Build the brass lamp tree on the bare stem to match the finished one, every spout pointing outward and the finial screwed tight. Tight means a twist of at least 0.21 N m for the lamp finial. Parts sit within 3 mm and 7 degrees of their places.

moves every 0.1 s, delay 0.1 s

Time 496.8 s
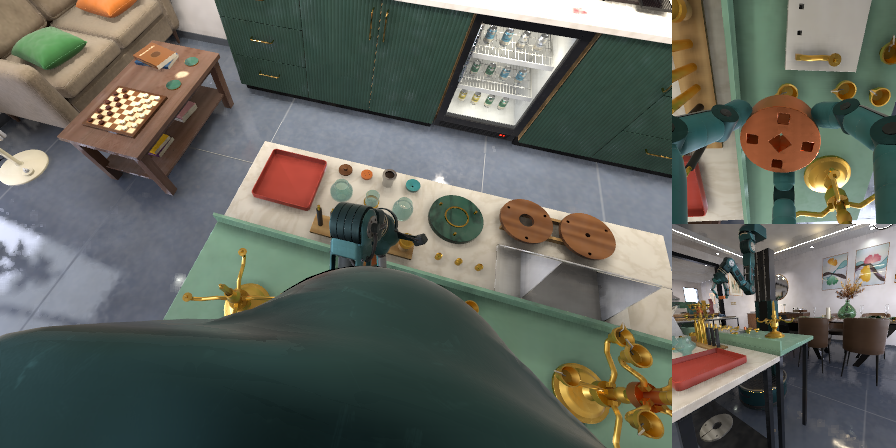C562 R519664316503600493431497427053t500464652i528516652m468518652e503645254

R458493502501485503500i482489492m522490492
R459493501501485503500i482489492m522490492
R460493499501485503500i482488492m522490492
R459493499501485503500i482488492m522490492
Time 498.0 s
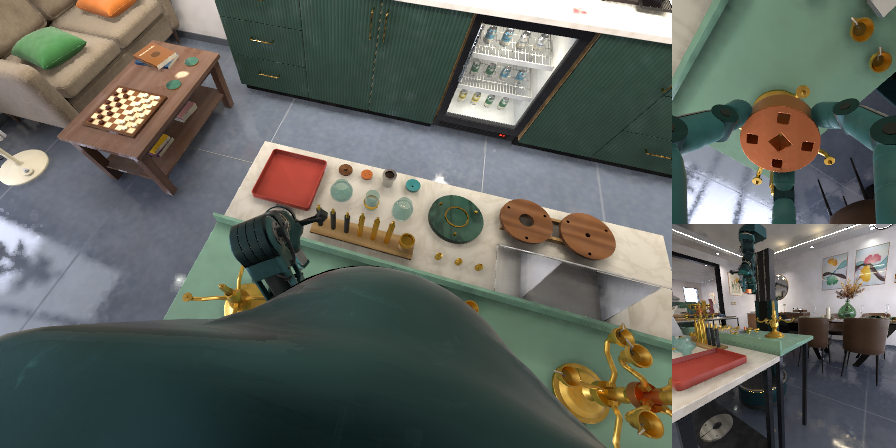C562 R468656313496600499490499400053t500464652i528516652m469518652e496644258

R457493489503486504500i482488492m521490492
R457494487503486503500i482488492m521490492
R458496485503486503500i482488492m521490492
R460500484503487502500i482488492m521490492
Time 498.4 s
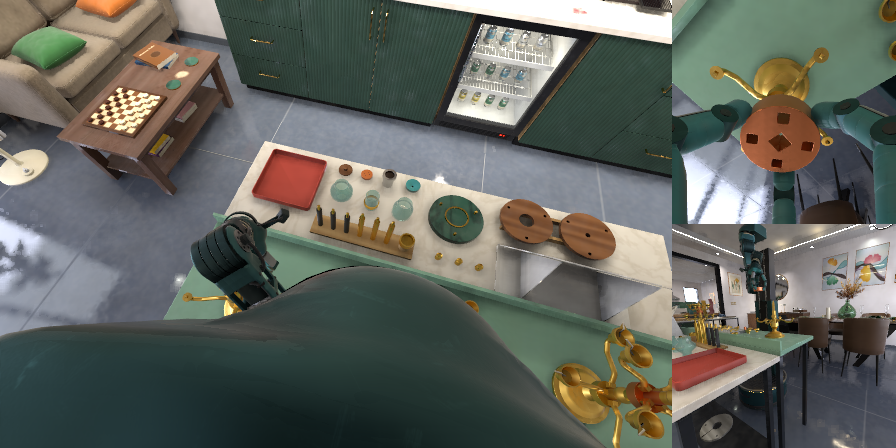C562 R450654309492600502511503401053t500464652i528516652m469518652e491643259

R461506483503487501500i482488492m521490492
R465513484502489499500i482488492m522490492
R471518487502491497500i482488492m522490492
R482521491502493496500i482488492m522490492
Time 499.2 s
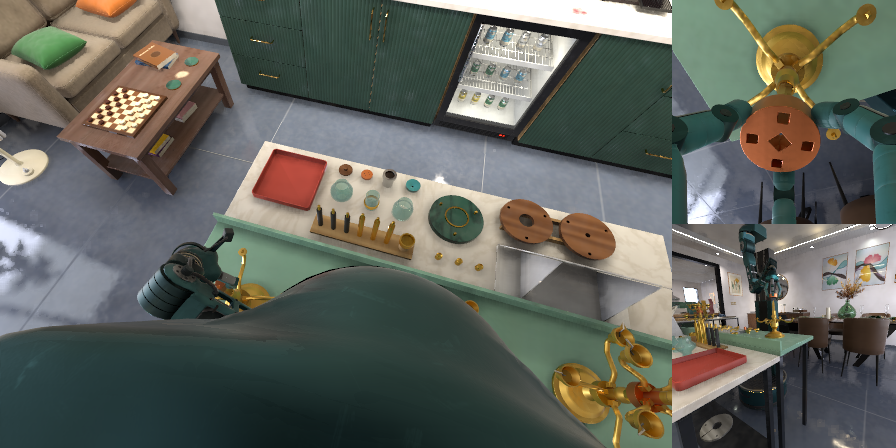C562 R429666300497600505536506407053t500464652i528516652m469518652e488643256

R501501500i482488492m522490492
Ri482488492m522490492
Ri482488492m522490492
Ri482488492m522490492
Ri482488492m522490492
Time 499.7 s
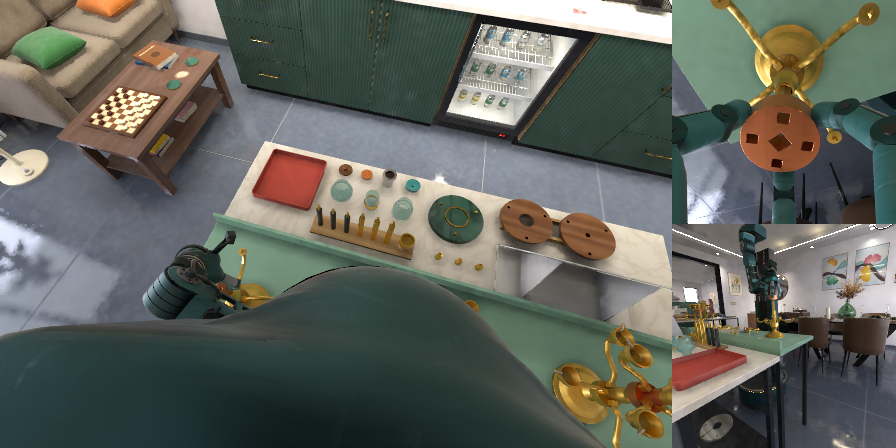C562 R429668300497600505535506407053t500464652i528516652m469518652e489643255

Ri482488493m522490492
Ri482488493m522490492
R501498500i482488492m522490491
R501497500i482488492m522490492
Ri482488492m522490492
R500498500i482488492m522490492
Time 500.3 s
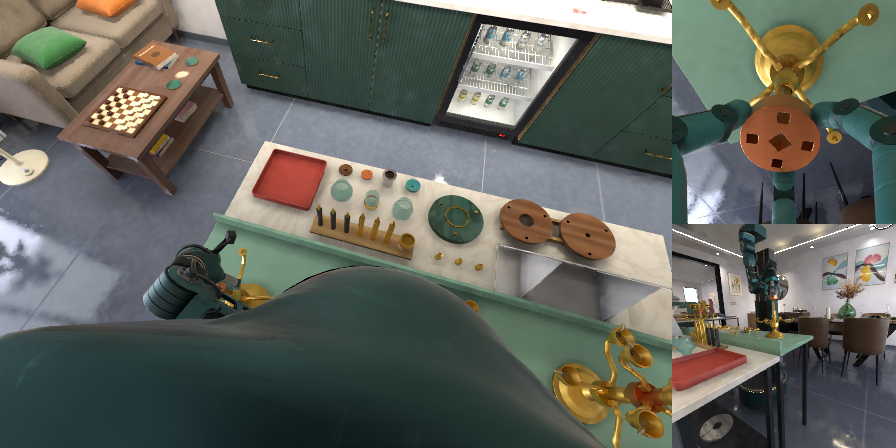C562 R429667300497600505535506407053t500464652i528516652m469518652e489643255

Ri482488492m522490492
Ri482488492m522490492
R500499500i482488492m522490492
R500501501i482487492m522490492
R500503502500500499500i482487492m522490492
R499504502i482487492m522490492
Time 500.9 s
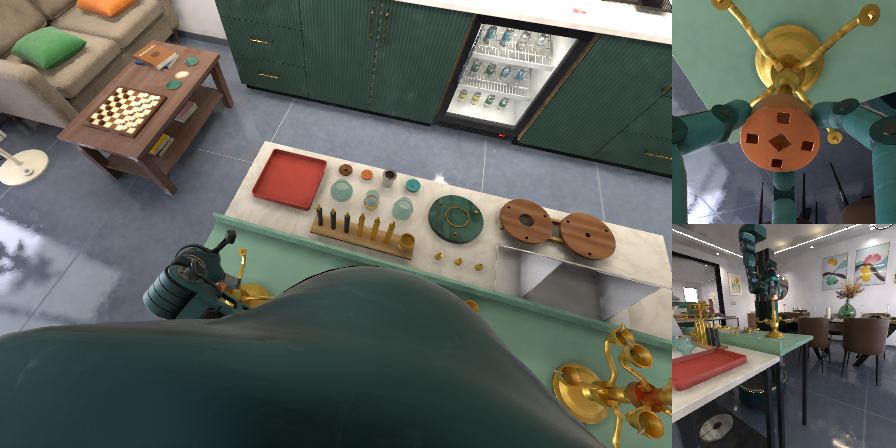C562 R429668300497600505535506407053t500464652i528516652m469518652e489643255

R499503501i482487492m522490492
R499503501i482487492m522491492
R500502500i482487492m522491492
Ri482487492m522491492
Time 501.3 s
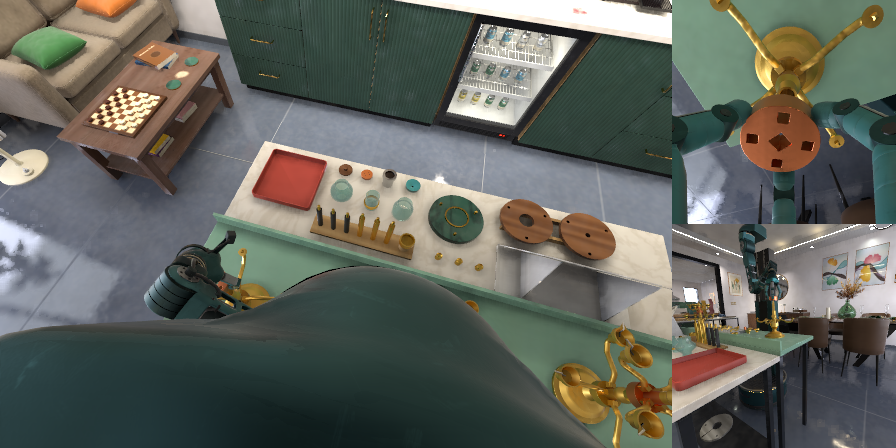C562 R429670301498600505536506407053t500464652i528516652m469518652e489643255

R500499500i482487492m522491492
Ri482487492m522491492
Ri482487492m522491492
Ri482487492m522491492
Ri482487492m522491492
R501499499i482487492m522491492
R502500499500500499500i482487492m522491492
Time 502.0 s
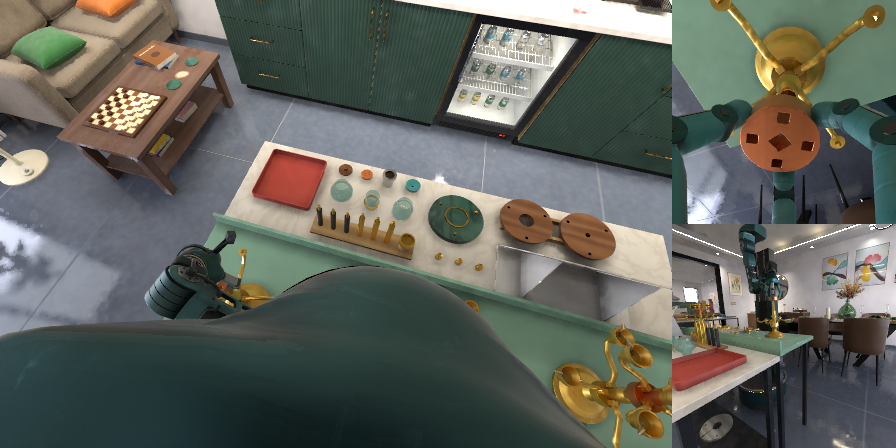C562 R429670301498600505536506407053t500464652i528516652m469518652e489643255

R502501499i482487492m522491492
R501502499i482487492m522491492
R501503500i482487492m522491492
R501504500i482487492m522491492
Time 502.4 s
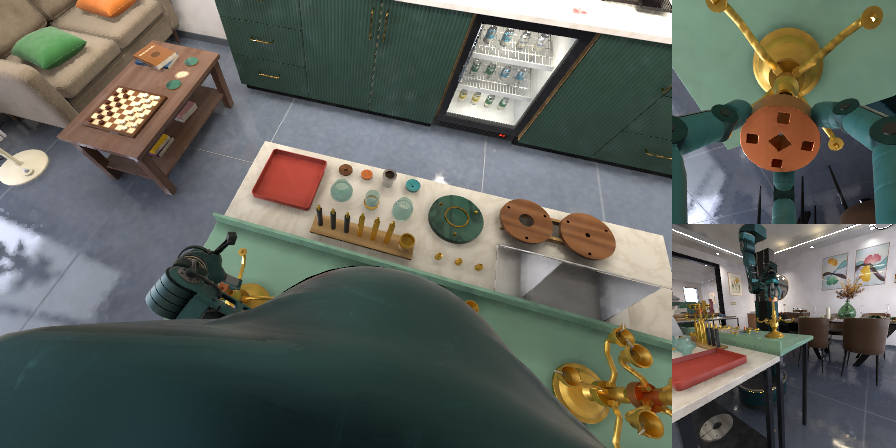C562 R429671301499600505536505407053t500464652i528516652m469518652e489643255

R501504500i482487492m522491492
R500503499i482487492m522491492
R500501500i482487492m522491492
R500500500i482487492m522491492
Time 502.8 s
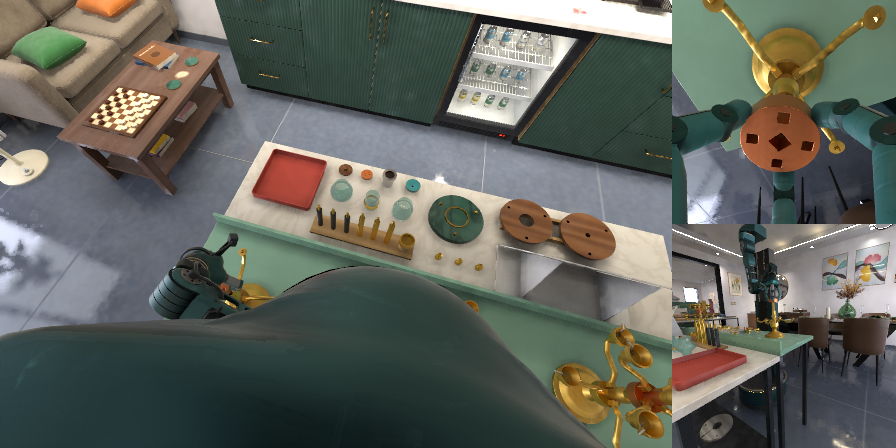C562 R429673301499600505536505407053t500464652i528516652m469518652e490644255

Ri482487492m522491492
Ri482487492m522491492
Ri482487492m522491492
Ri482487492m522491492
Ri482487492m522491492
Ri482487492m522491492
R501500499i482487491m522491492
Ri482487491m522491492
R501501499i482486491m521491492
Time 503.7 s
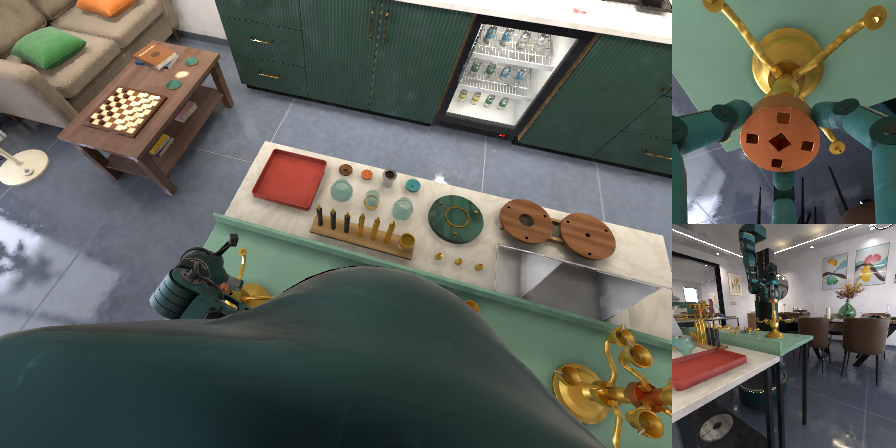C562 R429674301499600505536505407053t500464652i528516652m469518652e490644254

Ri482487492m522491492
R500501499i482487492m522491492
R500502499i482487492m521491492
R501502499i482487492m521491492
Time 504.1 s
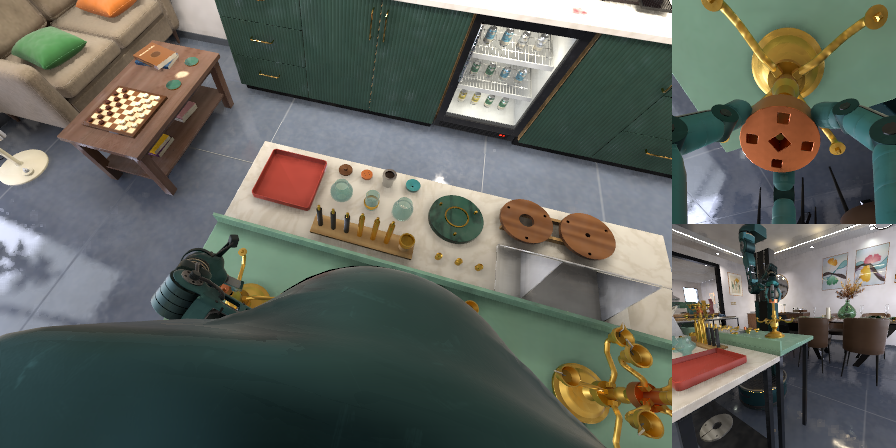C562 R429674301499600505536505407053t500464652i528516652m469518652e491644254

R501502499i482486492m521491492
R501502499i482486492m521491492
R501503499i482486492m521491492
R501503499i482486491m521491492
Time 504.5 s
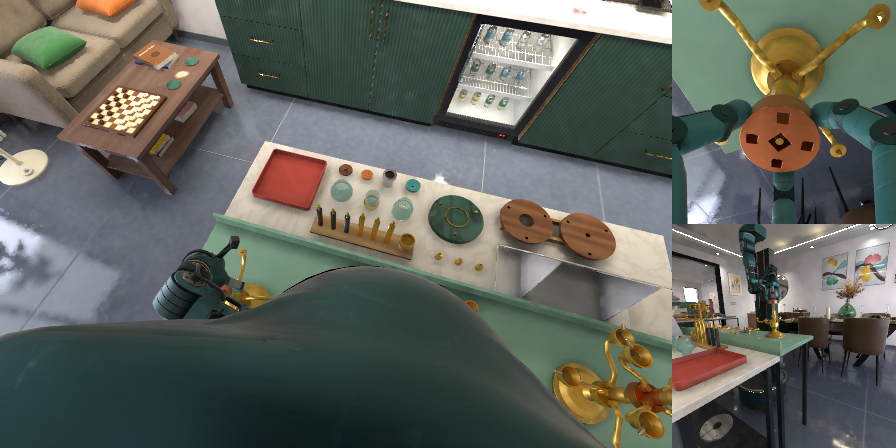C562 R429676300499600505536505407053t500464652i528516652m469518652e491644254

R501502499i482486491m521491492
Ri482486491m521491492
Ri482486491m521491492
R501499499i482486492m521491492
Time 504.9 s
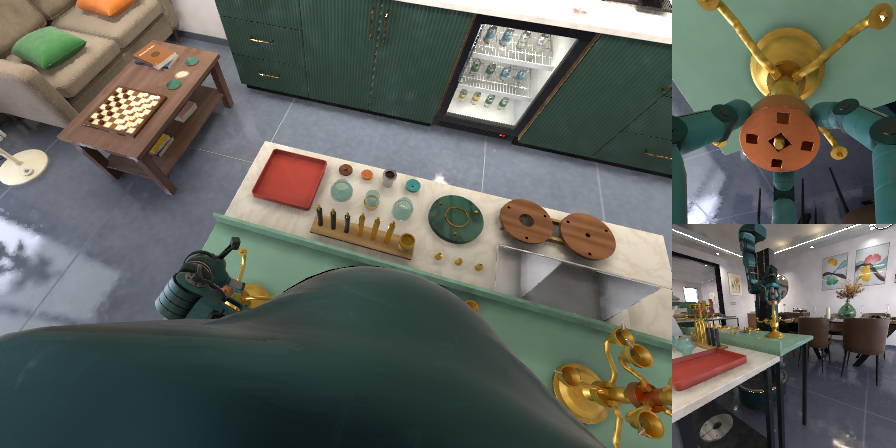C562 R429677301499600505536505407053t500464652i528516652m469518652e492644254

Ri482486492m521491492
Ri482486491m521491492
Ri482486491m521491492
R500500499i482486491m521491492
R500503498i482486491m521491492
R501506498i482486491m521491492
R501507499i482486491m521491492
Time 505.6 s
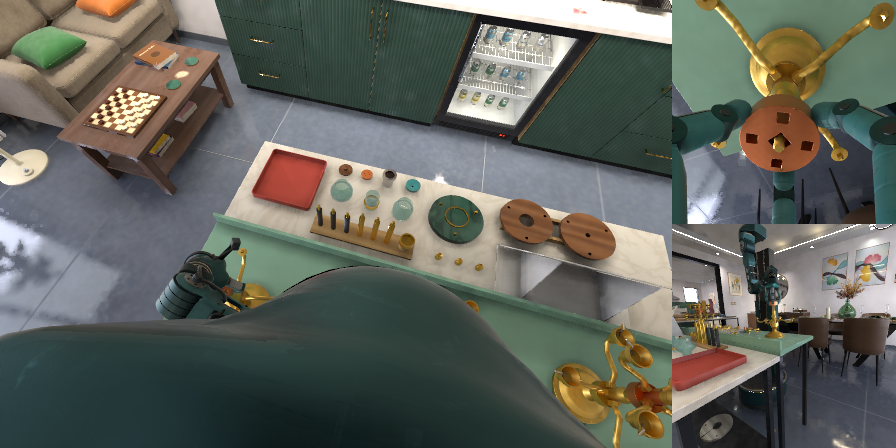C562 R429678300499600505536505407053t500464652i528516652m469518652e492644253

R501507499i482486491m521491492
R501507499i482486491m521491492
R500507499i482486491m521491492
R500507499i482486491m521491492
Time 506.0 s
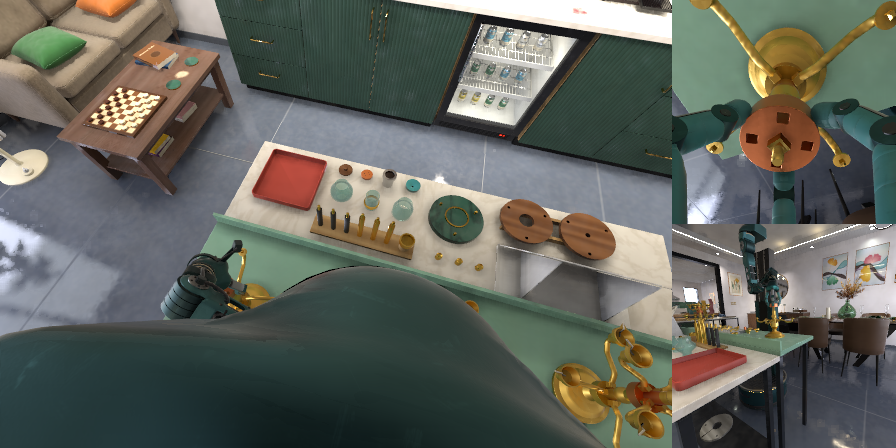C562 R429682301499600505536505407053t500464652i528516652m469518652e493644253

R500507499t501516495i482486491m521491492
R500507499t501516495i482486491m521491492
R500506499t501516495i482486491m521491492
R500505499t501516495i482486491m521491492
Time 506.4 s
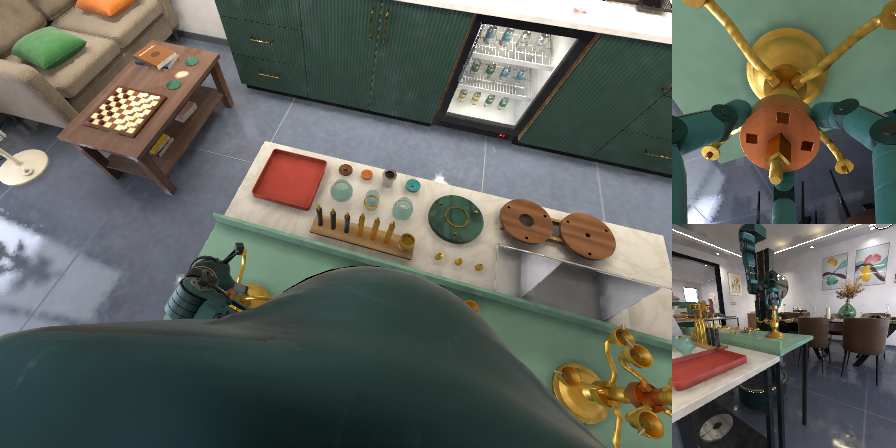C562 R429685300499600505536505407053t500464652i528516652m469518652e493644253

R500504499t501516495i482486491m521491492
R500503499t501516495i482486491m521491492
R500502499t501516495i482486491m521491492
R501502499t501516495i482486491m521491492
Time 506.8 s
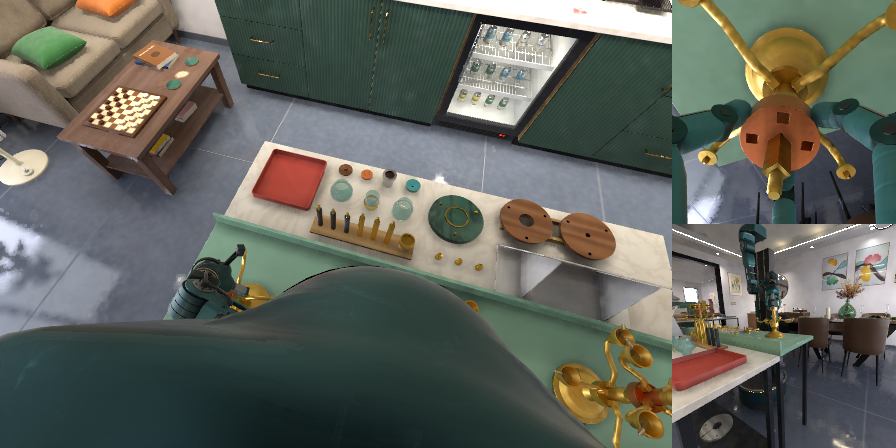C562 R429687300499600505536505407053t500464652i528516652m469518652e494644252

Rt501516495i482486491m521491492
Rt501516495i482486491m521491492
Rt501516495i482486491m521491492
Rt501516495i482486491m521491492
Rt501516495i482486491m521491492
Rt501516495i482485491m521491492
Rt501516495i482485491m520491492
R500501499t500508498i491492497m511495497
Rt500501500i499500500m501500500
Rt500499500i501500500m499500500
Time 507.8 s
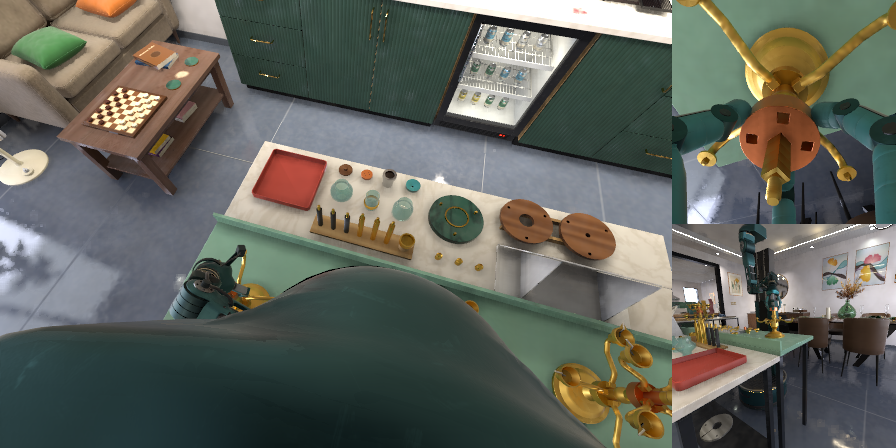C562 R429688301499600505536505407054t500463652i528516652m468518652e494644252

Rt500499500i501501500m499501500
R500501500t500499500i501501500m498501500
Rt500498500i502501500m498501500
Rt500492500i510506500m493504500
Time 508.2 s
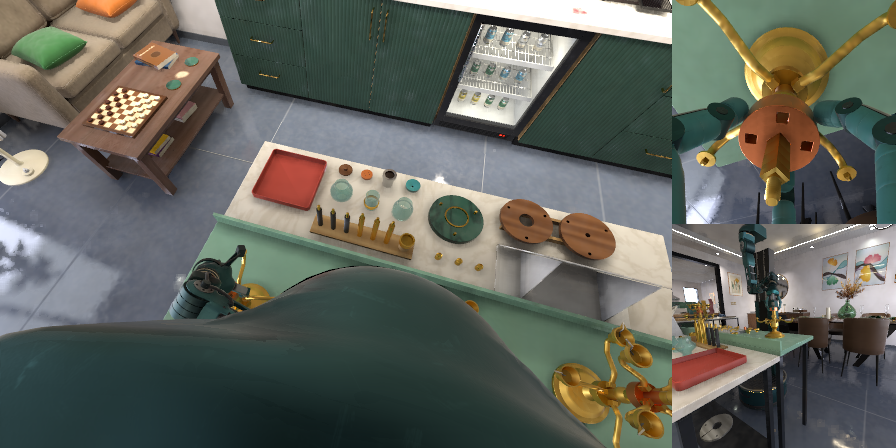C562 R429688301499600505536505407058t500460652i530517652m466519652e494644253

Rt500492500
Rt500496500
Rm498501501
hold
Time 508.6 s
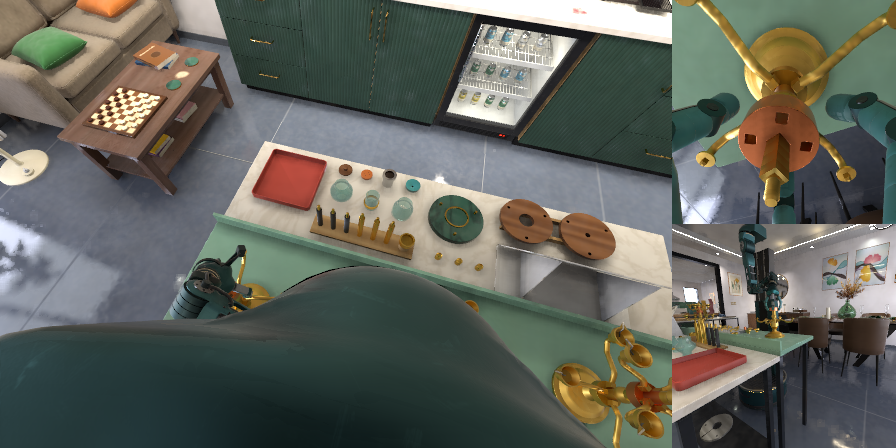C562 R429688301499600505536505407075t500454652i539523652m460523652e494644253

hold
R500496500
R500491500
R500486500
R501483500
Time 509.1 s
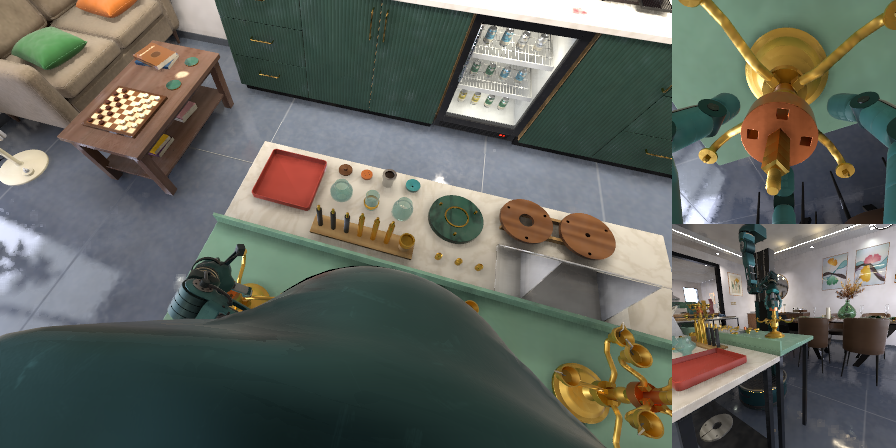C562 R429685301499600505536505407075t500454652i540523652m460523653e494644253

R501482500
R500483500
R500483500
R500483500
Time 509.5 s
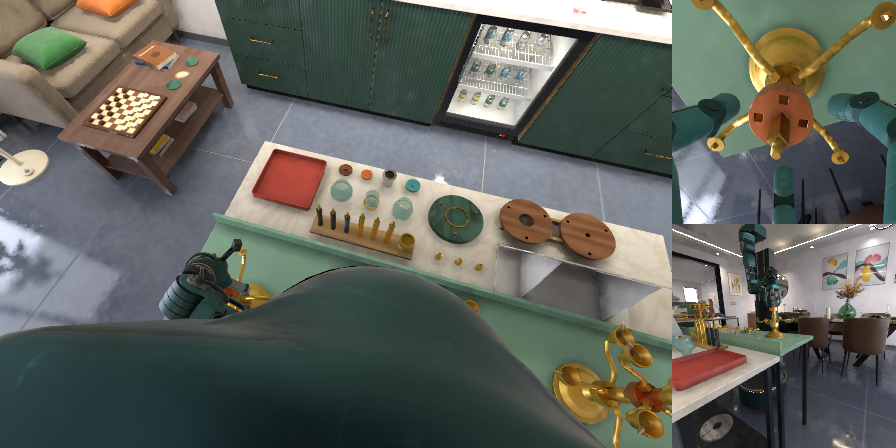C562 R429679301499600505536506407075t500454652i540523652m460523653e492644253

R501483500
R501483500
R500483500
R500483501500501501500
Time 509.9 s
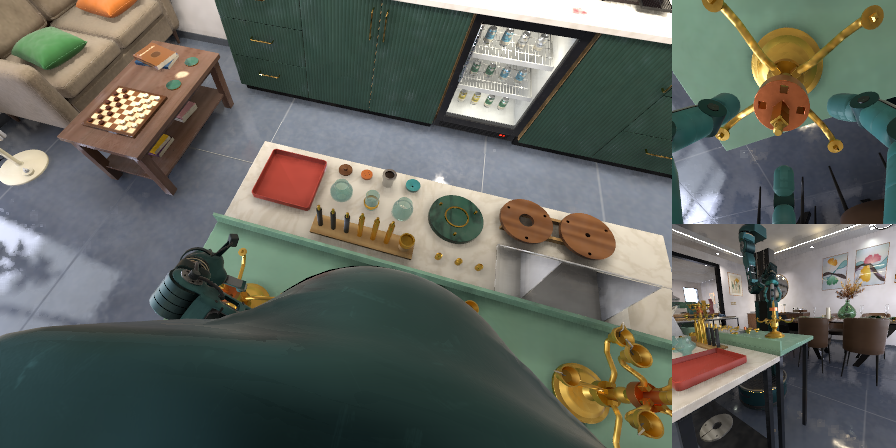C562 R430672301499600505536506407075t500454652i540523652m460523653e490644255

R501483501500503503500
R503483501500506505500
R503487501500505505500
R503494501
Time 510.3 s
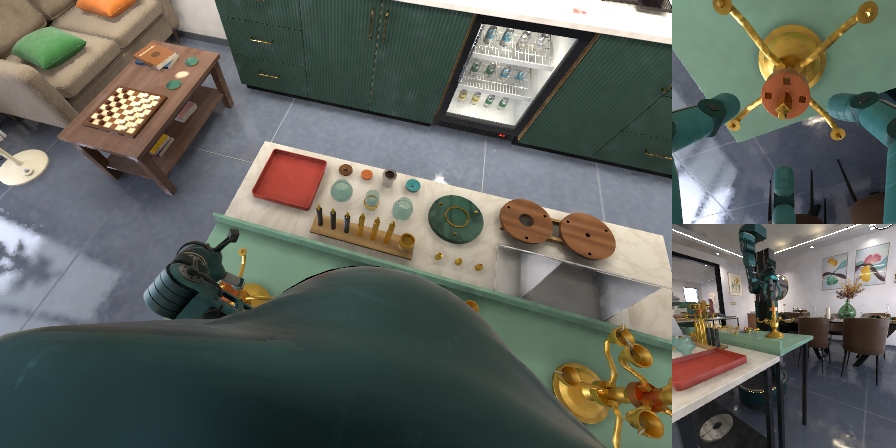C562 R430665301494600506530507405075t500454652i540523652m460523653e489643255

hold
R500500500
R499500500500501500500
hold
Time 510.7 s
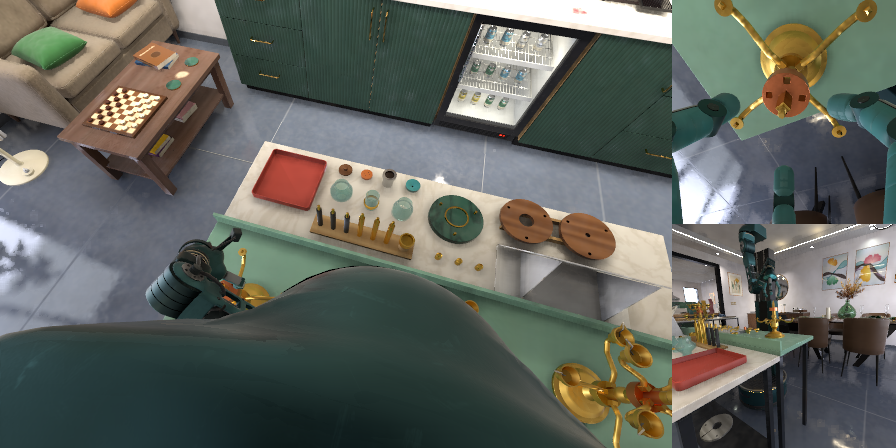C562 R430664301493600506529508405075t500454652i540523652m460523653e489643255

hold
R508494502499505503500t500506500i495497500m505497500
R517489505499511505500t500511500i491495500m510494500
R527488507499515505500t500512500i490494500m511494500
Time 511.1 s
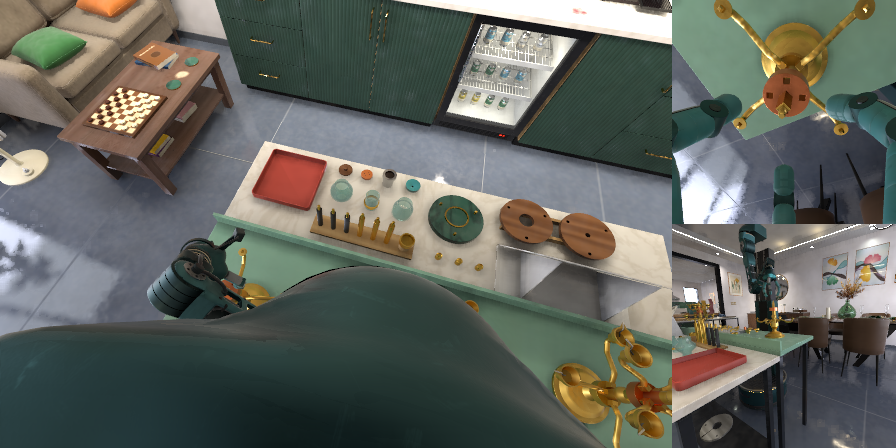C562 R433662302489599506521508403065t500459653i536521652m464521653e491644255

R533492508499517504500t500505500i496498500m504498500
R537497508499518503500t500505499i493496499m507496498
R538501508498519502500t500502500i498499500m503498500
R538503508498519501500t500504500i496498500m504498500
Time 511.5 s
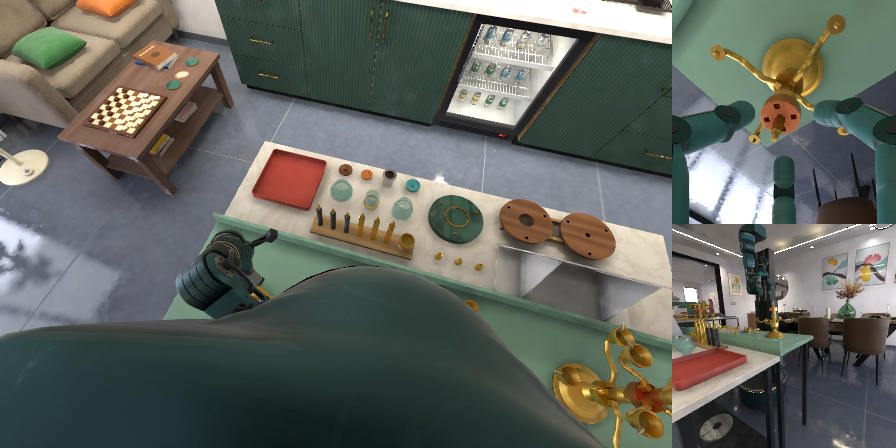C562 R446660305486599507499507400049t500467652i529517652m472516652e495644254

R538505508498519500500t500506499i493496498m507496498
R538506508498519499500t500501500i499499500m501499500
R538507507498519499500t500504499i495497499m505497499
R538508505498519499500t500499501i502501501m498501501
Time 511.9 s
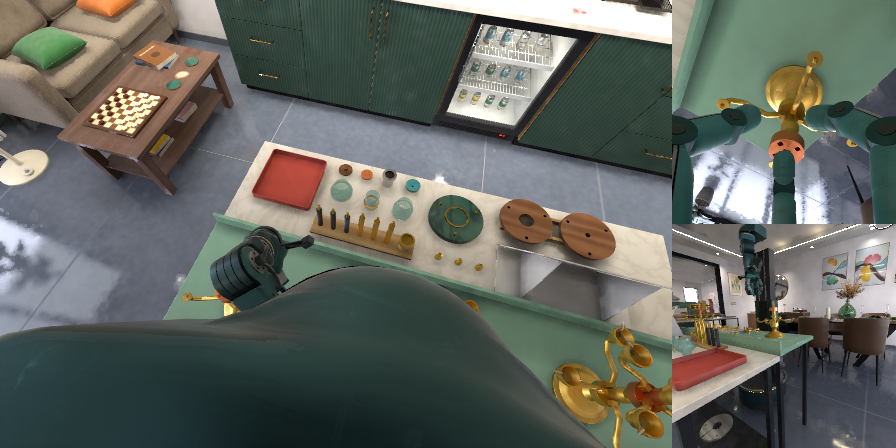C562 R461662308487599507472503404040t500471652i524514651m476514652e501645250

R538508504498519499500i502501501m498501501
R538509503498518499500t500498501m497502501
R538509502498518499500
R537509501498519499500
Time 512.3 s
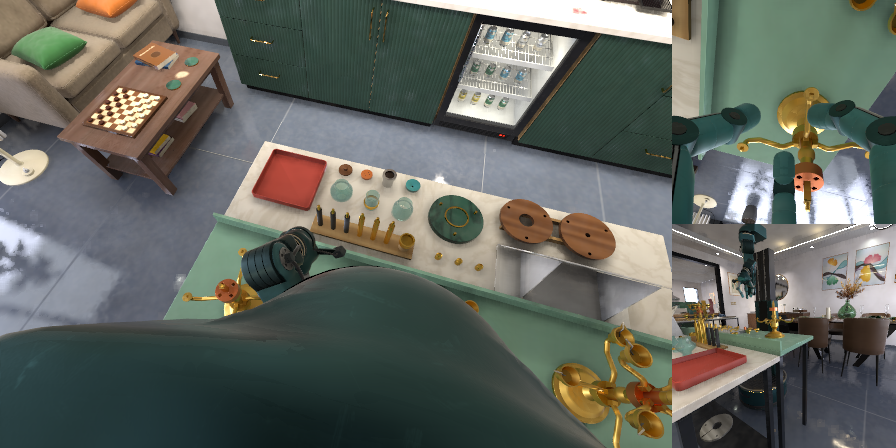C562 R477665310489599507448501415042t500470653i526515652m475515652e505645246

R537508500499519499500
R536509500499519499500
R536509500499519499500
R535510499499519499500
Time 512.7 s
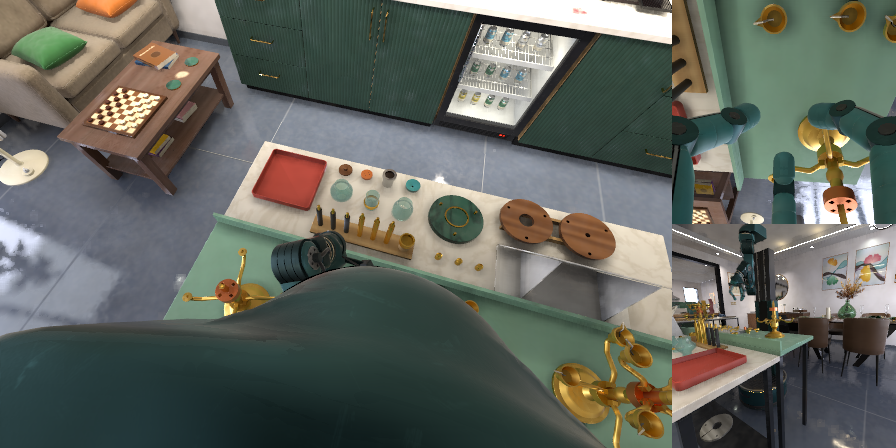C562 R492669310491599508427499432043t500470653i526515652m474515652e506645241

R534509498499519499500
R534510497499519499500
R535512496499519499500
R536513495500519499500
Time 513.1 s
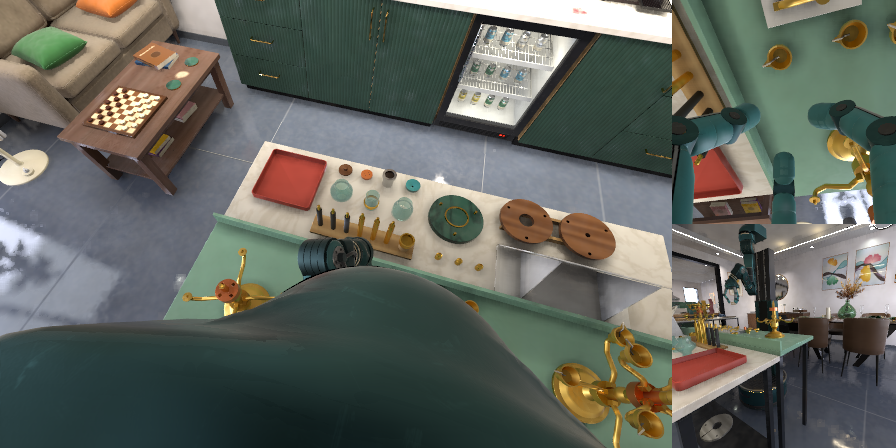C562 R507673309494599508411498454043t500470653i526515652m474515652e505644238

R535513494500519499500
R535513493500518499500
R535513492500518500500
R535514490501519500500
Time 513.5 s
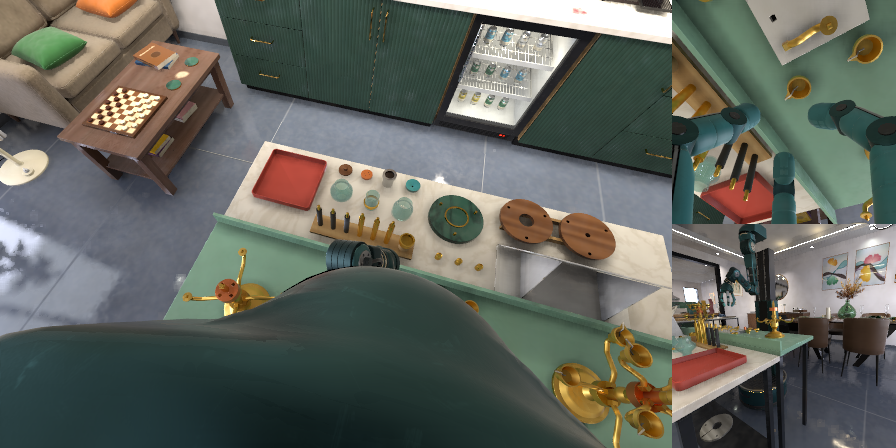C562 R523679306496599509402498482043t500470653i526515652m474515652e502644236

R535515489501519500500
R535515488501519499500
R535515488502519499500
R534517486503519500500
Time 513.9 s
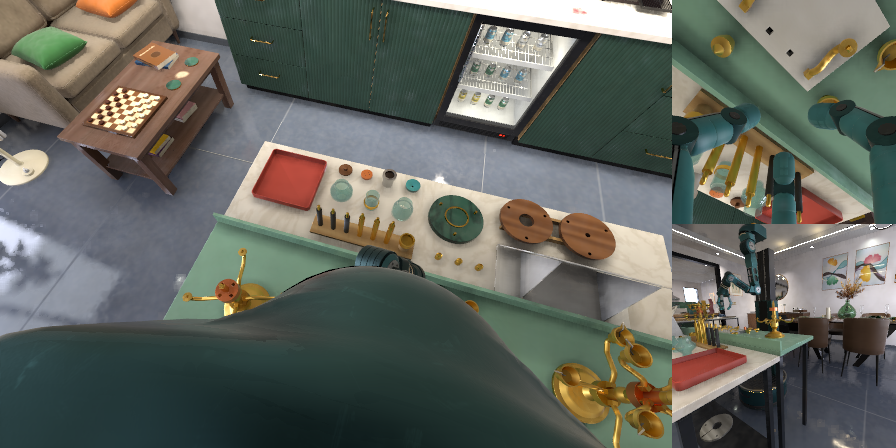C562 R536685302498599512400497506043t500470653i526515652m474515652e499644236

R532519485504518500500
R531521483504518500500
R531522482505518501500
R530523482506518501500
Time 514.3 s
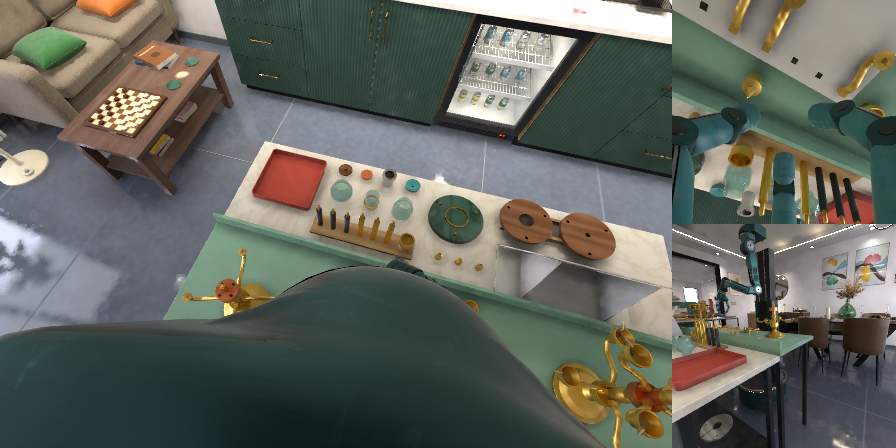C562 R549693296500598517405495532043t500470653i526515652m474515652e496644237

R528523483507517501500
R525524484508517501500
R522524485510516501500
R518525486510515501500
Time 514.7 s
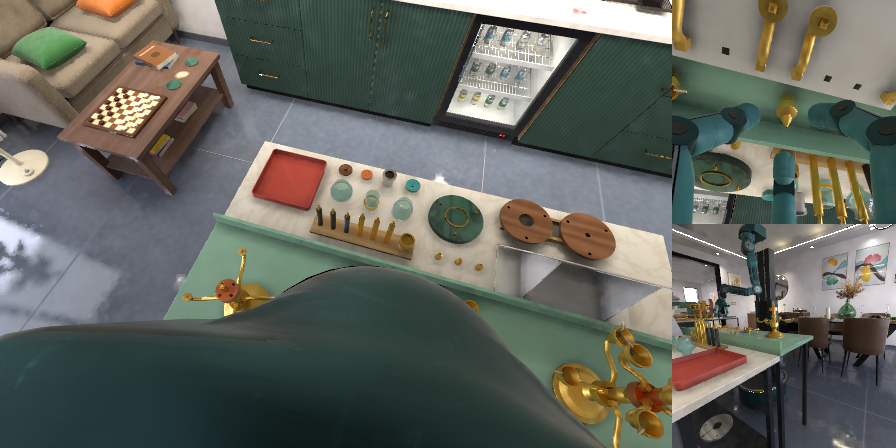C562 R561703289503596528416487553043t500470653i526515652m474515652e493644240

R513524488510514501500
R509522492510512501500
R505519495509510502500
R502515497507508502500
